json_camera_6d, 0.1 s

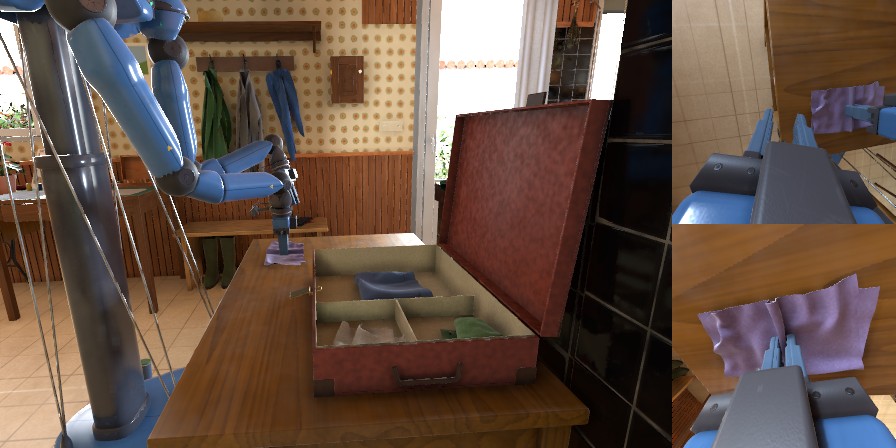R -168 85 1208, 2 93 36, 5 36 -93, 10. L -158 -82 1379, 33 94 6, -20 14 -97, 31. Base. Camera 388, -2 -97 -24
{"right": {"position": [-0.168, 0.085, 1.208], "rotation": [0.998, -0.037, 0.042, 0.053, 0.358, -0.932], "gripper": 0.010}, "left": {"position": [-0.158, -0.082, 1.379], "rotation": [0.921, -0.308, -0.238, -0.205, 0.136, -0.969], "gripper": 0.031}, "base": [0.000, 0.000, 0.000]}

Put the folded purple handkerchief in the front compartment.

{"right": {"position": [-0.168, 0.088, 1.208], "rotation": [0.999, -0.028, 0.044, 0.052, 0.360, -0.932], "gripper": 0.030}, "left": {"position": [-0.158, -0.082, 1.379], "rotation": [0.921, -0.308, -0.238, -0.205, 0.136, -0.969], "gripper": 0.031}, "base": [0.000, 0.000, 0.000]}
